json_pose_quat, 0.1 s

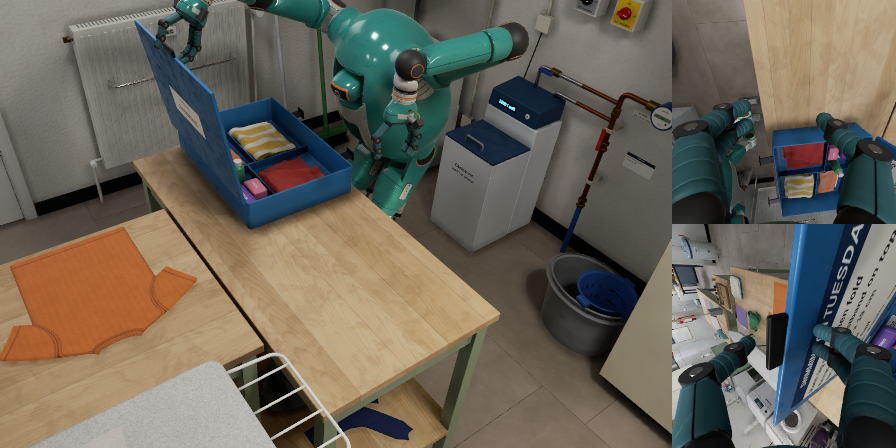R 716 18 1259, 68 17 -72, -70 -17 -70, 64, tips 0 -41 145, 12 40 146, -12 40 146. L 317 465 1082, 8 -1 -100, 99 -9 8, 72, tips 0 45 145, 12 -44 146, -12 -44 147. Base. Camera 1172 1462 1925, -44 -63 -64, -84 54 4
{"right": {"position": [0.716, 0.018, 1.259], "rotation": [0.297, -0.728, 0.573, -0.231], "gripper": 0.064, "thumb": [0.000, -0.041, 0.145], "index": [0.012, 0.040, 0.146], "middle": [-0.012, 0.040, 0.146]}, "left": {"position": [0.317, 0.465, 1.082], "rotation": [0.031, 0.737, 0.675, 0.029], "gripper": 0.072, "thumb": [0.000, 0.045, 0.145], "index": [0.012, -0.044, 0.146], "middle": [-0.012, -0.044, 0.147]}, "base": [0.000, 0.000, 0.000]}

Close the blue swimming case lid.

{"right": {"position": [0.715, 0.019, 1.254], "rotation": [0.298, -0.729, 0.572, -0.232], "gripper": 0.063, "index": [0.012, 0.039, 0.146], "middle": [-0.012, 0.040, 0.147]}, "left": {"position": [0.317, 0.465, 1.083]}}
